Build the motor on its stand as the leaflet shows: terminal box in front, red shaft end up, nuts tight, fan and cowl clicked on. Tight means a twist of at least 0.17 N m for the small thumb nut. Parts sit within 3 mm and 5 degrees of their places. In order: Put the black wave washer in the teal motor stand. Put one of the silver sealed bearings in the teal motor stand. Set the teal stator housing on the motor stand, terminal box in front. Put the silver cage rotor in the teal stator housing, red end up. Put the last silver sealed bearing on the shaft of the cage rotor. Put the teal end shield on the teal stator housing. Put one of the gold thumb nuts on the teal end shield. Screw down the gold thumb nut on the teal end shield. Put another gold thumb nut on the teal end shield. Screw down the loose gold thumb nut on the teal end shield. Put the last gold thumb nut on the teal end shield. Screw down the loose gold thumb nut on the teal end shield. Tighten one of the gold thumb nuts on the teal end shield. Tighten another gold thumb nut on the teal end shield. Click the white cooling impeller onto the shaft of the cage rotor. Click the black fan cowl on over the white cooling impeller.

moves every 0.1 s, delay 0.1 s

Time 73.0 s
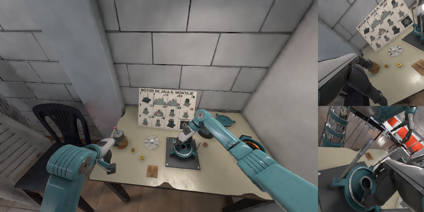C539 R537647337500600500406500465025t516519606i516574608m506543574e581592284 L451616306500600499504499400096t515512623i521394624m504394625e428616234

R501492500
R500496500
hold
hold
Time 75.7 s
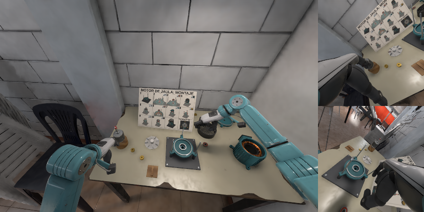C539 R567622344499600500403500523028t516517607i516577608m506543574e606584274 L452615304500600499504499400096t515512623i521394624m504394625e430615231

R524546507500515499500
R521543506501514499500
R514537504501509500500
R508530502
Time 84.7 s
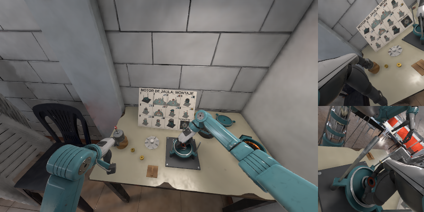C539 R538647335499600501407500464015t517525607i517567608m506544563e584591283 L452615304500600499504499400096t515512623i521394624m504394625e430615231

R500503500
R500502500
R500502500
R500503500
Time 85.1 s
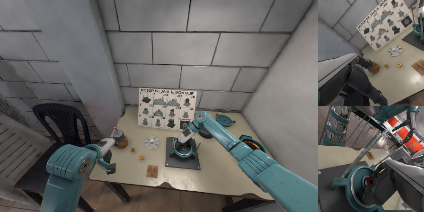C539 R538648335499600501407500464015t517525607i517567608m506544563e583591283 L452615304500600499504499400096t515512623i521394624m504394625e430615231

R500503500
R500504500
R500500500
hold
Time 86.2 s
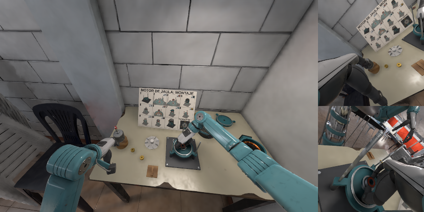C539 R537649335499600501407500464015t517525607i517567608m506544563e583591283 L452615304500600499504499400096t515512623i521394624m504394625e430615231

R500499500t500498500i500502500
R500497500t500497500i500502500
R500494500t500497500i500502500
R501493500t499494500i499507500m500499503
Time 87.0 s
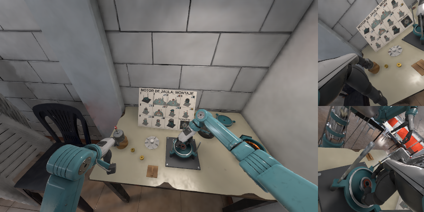C539 R538646335499600501407500464015t517525606i517567608m506543573e584591283 L452615304500600499504499400096t515512623i521394624m504394625e430615231

R500503500t500502500
R500502500
R500502500t500503500i500499500
Rt500500499i500498500
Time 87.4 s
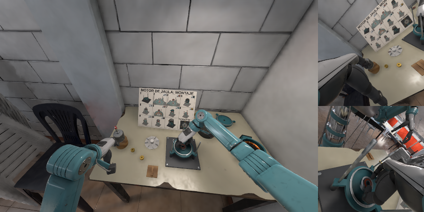C539 R538647335499600501407500464012t517527606i518564608m506543574e584591283 L452615304500600499504499400096t515512623i521394624m504394625e430615231

Rt501502499i501496499m500500498
Rt500499500i500499500m499500500
Rt500503500i500498499m500500499
Rt500501501i499502501m500500501
R500501500i500502500
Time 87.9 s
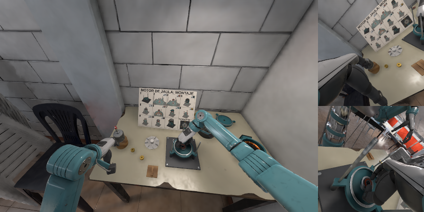C539 R538647335499600501407500464008t517529606i518562607m506543573e584591283 L452615304500600499504499400096t515512623i521394624m504394625e430615231

R500502500
R500503500i500501500
R500503500
R500503500
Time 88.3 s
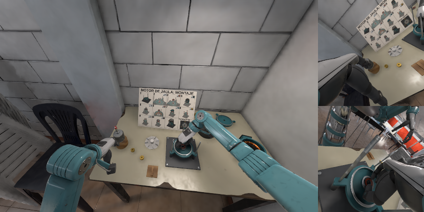C539 R538648335499600501407500464009t517530607i518564608m506543574e584591283 L452615304500600499504499400096t515512623i521394624m504394625e430615231

R500503500
R500503500
R500504500
R500505500
R500500500
hold
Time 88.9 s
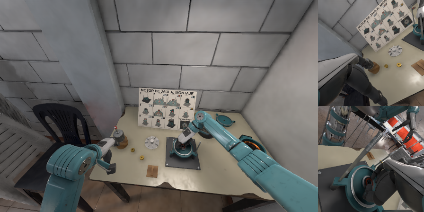C539 R536649337499600501407499464008t517530606i518564607m506543574e582592284 L451616306500600499504499400096t515512623i521394624m504394625e428616234

Ri499501501
Ri499501501
hold
hold
R500500500 L500499503501506499500t500496501i500504501m500504500e487497501
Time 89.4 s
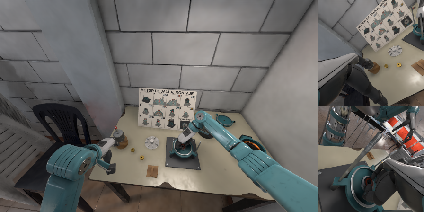C539 R537649337499600501407500464009t517530606i518564607m506543574e582592284 L451616306500600499504499400096t515512623i521394624m504394625e428616234

R500498500i499501501 L501498505502512498500t500490501i500510501m500510500e476494503
R500493500 L501498507502515497500t500490501i500512501m500512500e475494502
R500485500 L501498507503517496500t500488500i500512500m500512500e481495501
R500472500i500500499 L501498508503518496500t500488500i500511500m500512500
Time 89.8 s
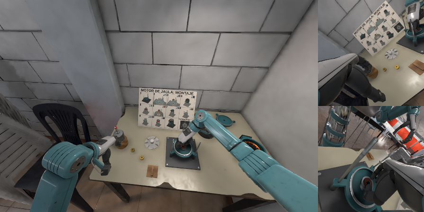C539 R538646335500600501407500464009t517530606i517565608m506543574e584591283 L453614306503600502487502401081t515502624i521406626m504405625e423613232

R500460500 L501498508503518496500t500488500i500511500m500512500
R500452500 L501497508503518496500t500487500i500511500m500512500
R499448499 L501497508503519497500t500495500i500502500m500501500
R500446500 L501497508503519497500t501483498i500509499m500504499
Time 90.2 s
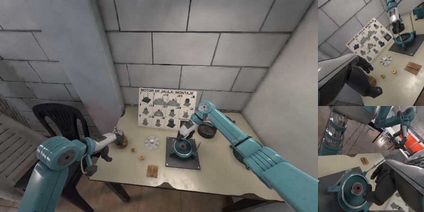C539 R538629335500600501407500464009t517530607i518565608m506543574e588588284 L453613309509599504461508408052t515487624i521420626m504419625e416611233

R497447499 L501498508503518496500t500499500i500503500m500503500
R488456497499503502500 L501498509503517496500t500495500i500506500m500504500
R478467495499506504500 L501497509503518496500t499505500i500499500
R465483493499510507500 L501497508503518496500m500501500
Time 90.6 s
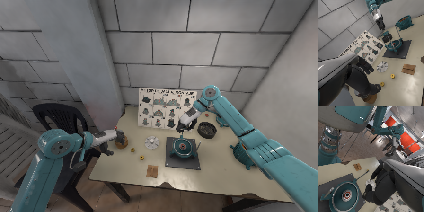C539 R534608334498600501406498467009t517530607i518565608m506543574e589583287 L454612313515599505439514422042t515481624i521425625m504422625e411608237

R455495491499514510500 L501497508503518496500t500503500
R451502488499516511500 L501498509503518497500
R450503488499516511500 L501498509503518497500e499494518
R449503488499515511500 L501498508502518496500
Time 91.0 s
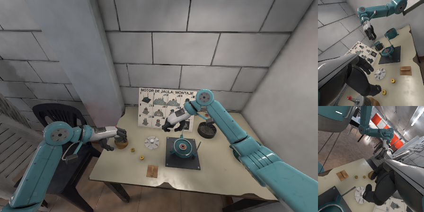C539 R515606330485599501402485486009t517530607i518565608m506543574e584588285 L454611316522598505421520442046t515484624i521423625m504422625e407605243

R448503488499515511500 L501497508502518496500
R450503488500515510500 L501497509503518496500
R453503489500514510500 L501498509503518497500
R461503491500511508500e487511490 L502498509503518497500
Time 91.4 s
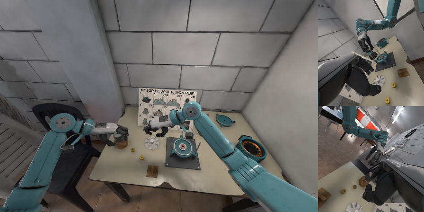C539 R493607325471596505405471508009t517530607i518565608m506543574e576597279 L455609320528596502410527466046t515484624i521423625m504422625e407602251

R469503493500509506500e497503497 L502497509503518497500
R480502496500506505500e502499500 L502497509503518496500
R488501497500504503500e502499500 L502498509503518496500
L502498509503518497500
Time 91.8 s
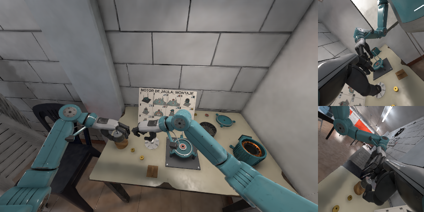C539 R481607323464593508409463519009t517530607i518565608m506543574e572600276 L456608324533594498406533493046t515484624i521423625m504422625e409598261

R498500500 L502498509503518497500e504484524
L502498507502515497500e499483521
R500500500 L500498506502512498500e497484516
Le498490509
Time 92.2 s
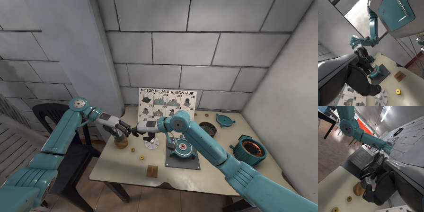C539 R480607322464593508409463520009t517530607i518565608m506543574e572600277 L457607327536593493409537516046t515484624i521423625m504422625e410592271

L500499501500502500500
hold
hold
hold
B501500498
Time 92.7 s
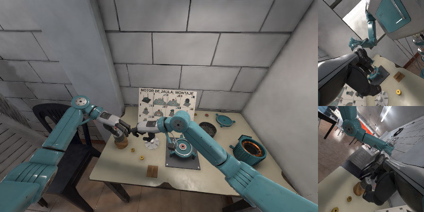C539 R479609324464593509409463521009t517530607i518565608m506543574e571601278 L456608330536593491410537521046t515484624i521423625m504422625e408590276

B503498492
B506496483
R501500501500500501500 B509494473
B512492465
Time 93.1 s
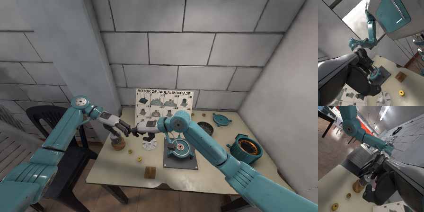C539 R482607323464593509410463521009t517530607i518565608m506543574e573600277 L458607329536593491410537521046t515484624i521423625m504422625e410589273

B515490457
B518489450
B520487443
B522486437
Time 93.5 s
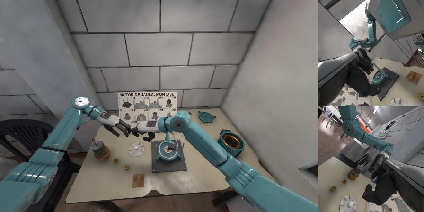C539 R480609327463593510410462523009t517530607i518565608m506543574e569602278 L457609332536593491410537523046t515484624i521423625m504422625e406591276

B524484432
B525483427
B526482424
B527482422
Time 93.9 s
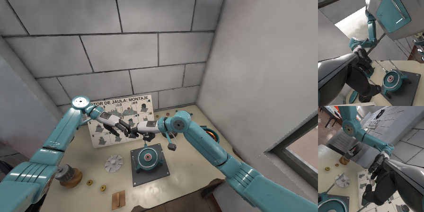C539 R485607326463593510410462523009t517530607i518565608m506543574e574599277 L462606332536593490410537523046t515484624i521423625m504422625e411588274

B527481421
B527481421
B527482421
B526482423
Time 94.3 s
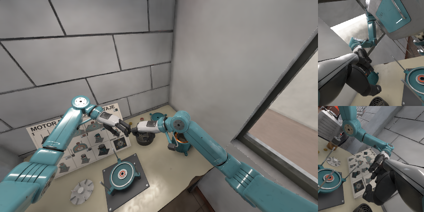C539 R482610326463593510411462524009t517530607i518565608m506543574e570603277 L459610332536593490410537524046t515484624i521423625m504422625e407592275

B525483426
B524484430
B523485435
B521486440
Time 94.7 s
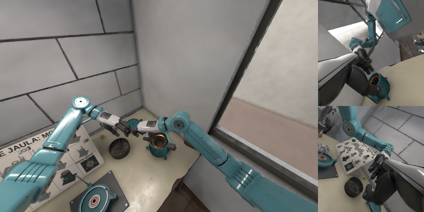C540 R482608326463593509410462522009t517530607i518565608m506543574e571601278 L458608331536593491410537522046t515484624i521423625m504422625e408590274

B519488446
B516490454
B513491462
B510493470
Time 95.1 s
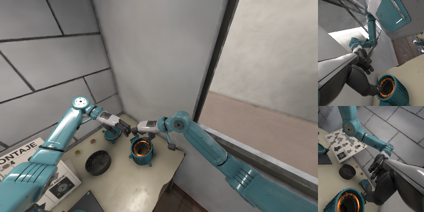C539 R478608324463593509410462522009t517530607i518565608m506543574e568600276 L455608329536593491410537522046t515484624i521423625m504422625e405589273

B508495479
B505498488
hold
hold
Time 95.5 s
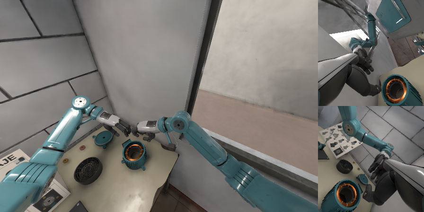C539 R478608324463592509410462521009t517530607i518565608m506543574e570600277 L455608330536593491410537521046t515484624i521423625m504422625e407589275

hold
hold
hold
hold
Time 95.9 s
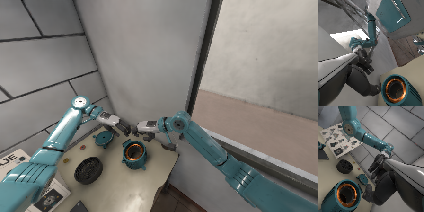C539 R478608324463593509410462521009t517530607i518565608m506543574e570600278 L455608330536593491410537521046t515484624i521423625m504422625e407589275

hold
Rt500499502i500500502m500500502
Rt501491511i498512513m499499513
Rt500476517i499526518m498514536
Rt497465514i503536512m497546547
Rt498469505i502524503m499560534
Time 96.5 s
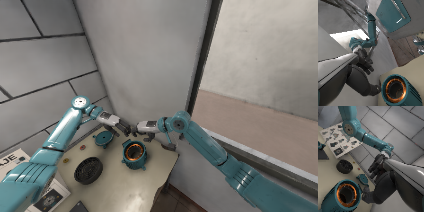C539 R478608324463593509410462521026t518520618i516578621m505543591e570600278 L455608329536593491410537521046t515484624i521423625m504422625e408589275

Ri504513499m500548514
Rt499492498m501524501
Ri503503499m500518498
Ri502502499m500515498 Lm500494501
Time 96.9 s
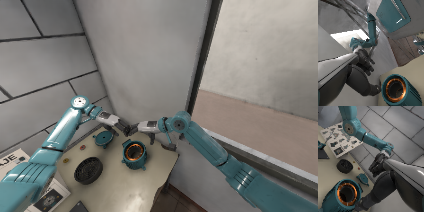C539 R479608324464593509410463521095t516489623i520604625m504594627e571600277 L454607330537593492410538521043t515484624i521423625m504427624e407589275

Rm500517497 Lm500493501
Ri500501500m501518496 Lm499491502
Ri500499500m501519495 Lm499490502
Ri499500500m501520495 Lm499489502
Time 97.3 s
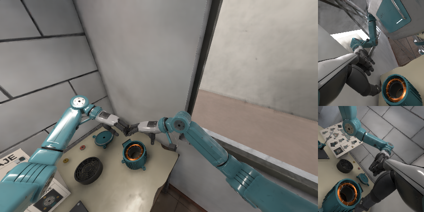C539 R479608324464593509410463521096t515488623i522606624m504600627e571600277 L454607330537592492410538520043t515484624i521423625m504428624e407589275

Rm501520495 Lm500489502
Ri500500501m501520494 Lm500488501
Ri500500501m501520494 Lm500487501
Lm500486501
Rm501520493
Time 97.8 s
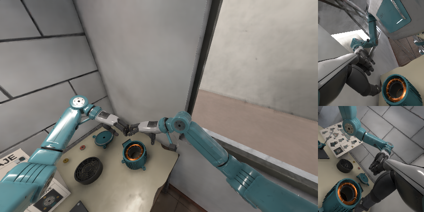C539 R479609324464593509410463522096t515488623i521606624m504603626e571600277 L454607330538592492410538520044t515484624i521423625m504427625e407589275

Lm499485502
Lm499485502
R495499499t500510501i500490501m500502498 L505506498m499484502
R494505499t500516501i500485501m500493499 L505512498
R494514499500498500500t500516501i500485501m500489500 L505522497500500502500m500485501
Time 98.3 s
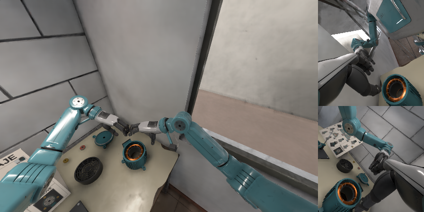C539 R479609324463593509410462522096t515490623i521603625m504602626e571600277 L454607330538592492410539520045t515484624i521423625m504424625e407589275

R495523499t500513500i500487500m500490500 L504533498500499502500
R495529499500497499500t500514500i500487500m500490500 L502542497500499501500
R496531499t500503500i500499500m500500499 L501545497500498501500m499492500
R496532499500498500500t501507500i500497500m500499500 L500543496m499496499
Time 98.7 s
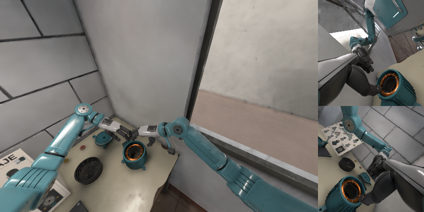C539 R478617324463592508410462520057t515509624i521583625m504580625e571602274 L454620329537592492409538519050t515484624i521423625m504415626e408593272

R497532500500498500500t500502500i500496500m500499500 L500536496501499501500m500500499
R497531500t500504500i500495500m500499501 L500531498m500502499
R498529499501498499500t500501500i500499500 L500528499m500503500
R499527499t500507500i500497500m500499500 L500526500500500501500m500504500
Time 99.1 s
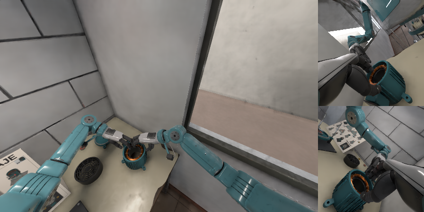C539 R477630324462592507409462518048t515514624i521579625m504576625e570604272 L454635328537593493409538517050t515484624i521423625m504415625e410596270

R500525500t500501500i500499500m500501500 L500525500m500504500
R500524500 L500521500m500504500
R499523500t500499500 L500515500m500504500
R499519500 L499509500
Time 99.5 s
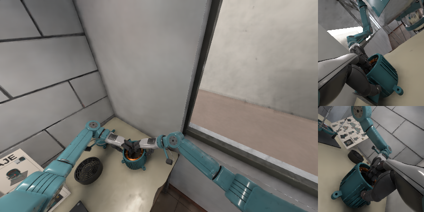C539 R477641324463593507409462516046t515516624i521578625m504577625e568606270 L453646328536593493409537517047t515484624i521423625m504420626e413596271

R500513500
R501508500t500501500
hold
hold
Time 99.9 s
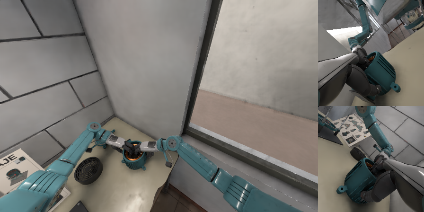C539 R477647324463593507409462516047t515516624i521578625m504577625e567606269 L453648328536593493409537517046t515484624i521423625m504423626e414596271

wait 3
Rt500505500i500495500m500495500 Lt500496500i500504500m500505500
hold
Rt499500500i500495500m500495500 Lt500496500i500505500m500506500
R499500500t500499500i500495500m500495500 Lt500496500i500504500m500500499
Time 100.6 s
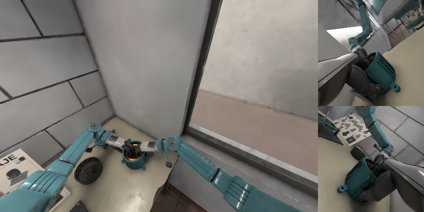C539 R477647324463593507409462516040t515518625i521573625m504573625e567606269 L453648328536593493409537517040t515481624i521427625m504426626e414596271

Ri500495500m500496500 Lt500496500i500504500
Ri500495500m500495500 Lt500496500i500504500
Ri500495500m500495500 L500500500t500496500i500499500
Ri500495500m500501500 Li500503499m500501500
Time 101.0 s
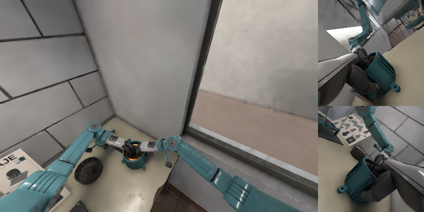C539 R477647324463593507409462516037t515516625i521567625m504568625e566606269 L453648328536593493409537517035t516477624i521429626m504425625e414596271

Ri500495500 Lt501483496i500512497m501506499
Ri500495500 Lt503470490i499521494m501511497
Rt500508499i500496499m500497499 Lt503465486i499524492m500512496
Rt501523496i500488496m500492498
Rt503535490i499480491m500488496 Lt504466486i499525491m500513496
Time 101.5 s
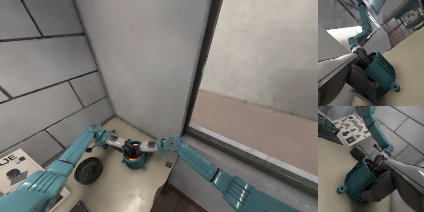C539 R477647324463593507409462516034t515517624i521564626m504568625e566606269 L453648328536593493408536517030t515474624i521431625m504427625e414596271

Rt504539487i499477489m500487495
Ri499475489m501486495
Rt504538487
hold
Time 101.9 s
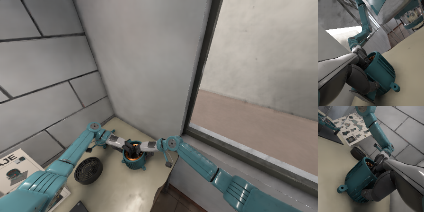C539 R477648324464593508409463516031t516519624i526563625m505567625e566606269 L453648328535593493408536517030t515474624i520431625m504427625e414597271

R500498498 L500498500
R500495497 L500495500
R500489498 L500488500
R500479498500499502500 L500478501
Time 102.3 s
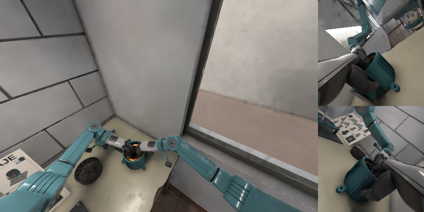C539 R477647324465593508408464517031t517518625i528562625m506566625e567606269 L454648327535593493408536517030t515474624i520431625m504427625e414597271

R500467499 L499467502
R500459498 L499460502
R500454498 L499455502
R500451498 L499452502
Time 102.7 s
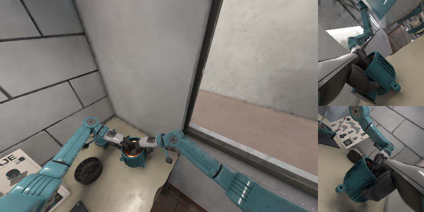C539 R477635324465593507408464517031t518518625i528562625m506566625e569605270 L454636327535593493408536517030t516474624i520431625m504428625e411596269

R500450498 L499451502
R500451498t502540486i492476489 L500451502
R500451498 L500451502
R500452498 L500451501
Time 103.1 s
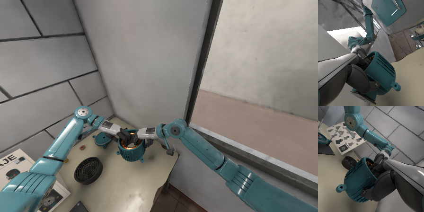C539 R477618324465593507408464517030t515519625i521563625m505566625e570602275 L454618327535594493408535517030t516474624i519431625m504428625e408594270

R501452500t507539486i502476490 L499451500e490486508
R501457500 L499457499e486483507
R501465500 L499464499t502466486m500511496e488485506
R500473498i495474488e503488511 L499472500e494490505
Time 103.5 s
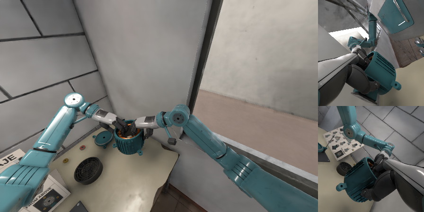C539 R477600324464593507408463517030t518519625i526562626m506566625e570596282 L454601327535593493408536517029t516474624i519431625m505429625e404588273

R501478498e506488510 L499478501e498493504
R501484499e505491507 L499483501e499495503
R501490500i499475489e502496503 L499489500e499498501
Re502499501 Le499499500
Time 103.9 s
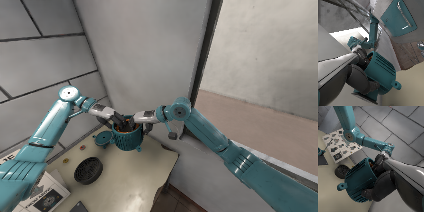C539 R477593324464593507408463516030t515520624i520563625m505566625e571592286 L453594328535593493408536517029t516474624i519431625m504429625e402585275

hold
Ri491475488 L499496501
hold
hold
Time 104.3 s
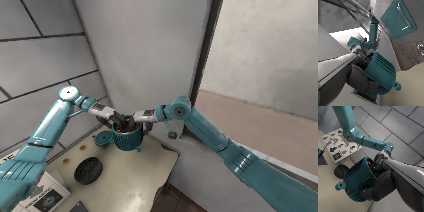C539 R477593324464593507409463517030t517519624i522563625m505566625e571591287 L453593327535593493408536517029t515474624i519431625m505428625e402585275

Ri501476489 B499500504
B497500513
B495499523
Ri493475488 B494498532
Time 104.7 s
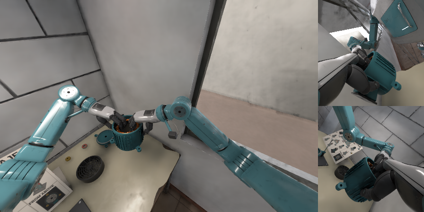C539 R476593324464593507408463516030t520518625i528562625m506565625e571591286 L453593326535593493408536516029t515474624i519431625m505428625e402585275

B492498540
B491498549
B489498556
B488497563
